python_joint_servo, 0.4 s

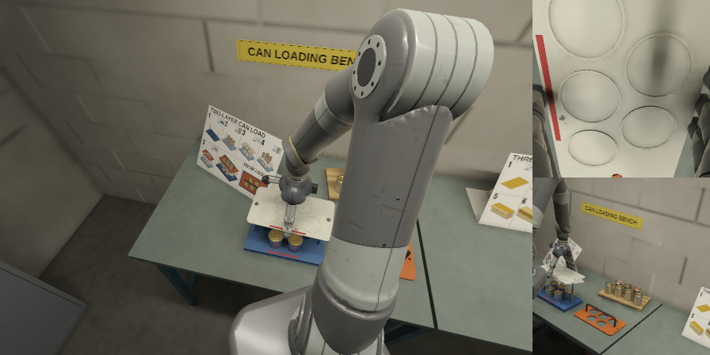R joints 33 21 23 131 -25 35 24, 442 -83 198, -1 0 -100, 85 -52 -1, 151, tips 0 -88 178, 30 87 179, 0 87 180, -30 87 179. Torso joints 912. Base. Camera 13 134 927, 62 -18 -76, -28 -96 0
arm.servo_j([0.573, 0.368, 0.393, 2.291, -0.436, 0.618, 0.426])
arm.gripper.move(0.151)
arm.move_thumb(0.000, -0.088, 0.178)
arm.move_index(0.030, 0.087, 0.179)
arm.move_middle(0.000, 0.087, 0.180)
arm.move_ring(-0.030, 0.087, 0.179)
torso.move(0.912)
base.move(0.000, 0.000, 0.000)

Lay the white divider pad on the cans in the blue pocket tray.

arm.servo_j([0.551, 0.382, 0.400, 2.309, -0.453, 0.592, 0.454])
arm.gripper.move(0.137)
arm.move_thumb(0.000, -0.063, 0.185)
arm.move_index(0.030, 0.073, 0.183)
arm.move_middle(0.000, 0.075, 0.183)
arm.move_ring(-0.030, 0.075, 0.183)
